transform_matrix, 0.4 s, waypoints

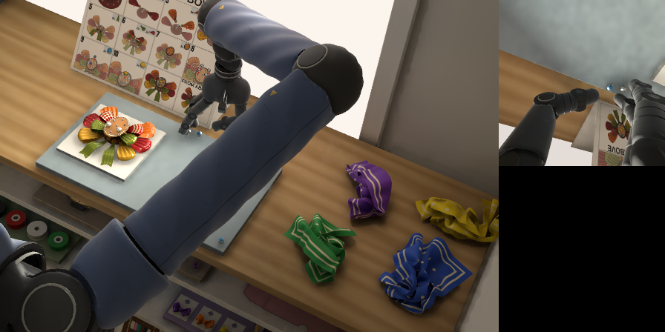R 814 -124 49, 0 0 -100, -32 95 0, 45, tips 0 16 158, 15 93 177, -15 73 178. Camera -436 -730 1416, 63 27 -73, 47 -88 8
matrix: -0.949 -0.316 -0.001 0.814 -0.316 0.949 0.001 -0.124 0.001 0.001 -1.000 0.049; gripper: 0.045; thumb: 0.000 0.016 0.158; index: 0.015 0.093 0.177; middle: -0.015 0.073 0.178

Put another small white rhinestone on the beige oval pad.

matrix: -0.949 -0.316 -0.001 0.814 -0.316 0.949 0.001 -0.124 0.001 0.001 -1.000 0.039; gripper: 0.044; middle: -0.015 0.072 0.178
